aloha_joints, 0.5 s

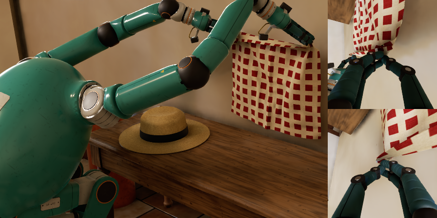R joints 6 118 76 69 -115 86 127, 656 -625 848, 60 -48 -64, 63 77 1, 0, tips 0 -2 146, 12 5 147, -12 2 147. L joints 159 14 -65 59 -118 54 126, 650 -339 842, 59 -70 -40, 78 62 7, 0, tips 0 6 147, 12 -5 147, -12 -5 147. Torso joints 20. Camera -741 -1545 1243, 62 71 -34, 73 -68 -8
[2.768, 0.239, -1.126, 1.031, -2.068, 0.948, 2.195, 0.00, 0.000, 0.006, 0.147, 0.012, -0.005, 0.147, -0.012, -0.005, 0.147, 0.110, 2.058, 1.319, 1.197, -2.003, 1.499, 2.218, 0.00, 0.000, -0.002, 0.146, 0.012, 0.005, 0.147, -0.012, 0.002, 0.147, 0.020]

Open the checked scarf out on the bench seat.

[2.744, 0.148, -1.132, 0.924, -1.923, 1.112, 2.114, 0.00, 0.000, -0.009, 0.140, 0.012, 0.004, 0.143, -0.012, 0.006, 0.142, 0.061, 1.983, 1.252, 1.256, -1.886, 1.521, 2.245, 0.00, 0.000, 0.009, 0.140, 0.012, -0.004, 0.143, -0.012, -0.006, 0.143, 0.020]
